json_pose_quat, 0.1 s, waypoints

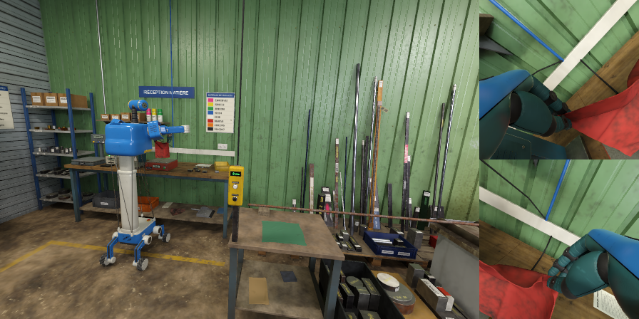R 610 -77 365, 16 34 -93, 99 0 17, 0, tips 15 41 123, 21 54 125, 4 53 124. L 609 107 366, 17 9 -98, -98 -1 -17, 0, tips 15 -41 125, 24 -49 125, 4 -47 126. Base. Camera -1911 -1379 653, 98 13 -18, 14 -99 4
{"right": {"position": [0.610, -0.077, 0.365], "rotation": [0.063, -0.684, -0.703, -0.183], "gripper": 0.000, "thumb": [0.015, 0.041, 0.123], "index": [0.021, 0.054, 0.125], "middle": [0.004, 0.053, 0.124]}, "left": {"position": [0.609, 0.107, 0.366], "rotation": [0.094, -0.709, 0.698, -0.029], "gripper": 0.000, "thumb": [0.015, -0.041, 0.125], "index": [0.024, -0.049, 0.125], "middle": [0.004, -0.047, 0.126]}, "base": [0.000, 0.000, 0.000]}

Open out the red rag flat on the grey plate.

{"right": {"gripper": 0.001, "thumb": [0.017, 0.054, 0.119], "index": [0.020, 0.045, 0.121], "middle": [0.004, 0.051, 0.123]}, "left": {"position": [0.609, 0.106, 0.367], "rotation": [0.093, -0.710, 0.698, -0.031], "thumb": [0.017, -0.058, 0.118], "index": [0.020, -0.037, 0.120], "middle": [0.005, -0.041, 0.123]}, "base": [-0.001, 0.000, 0.000]}
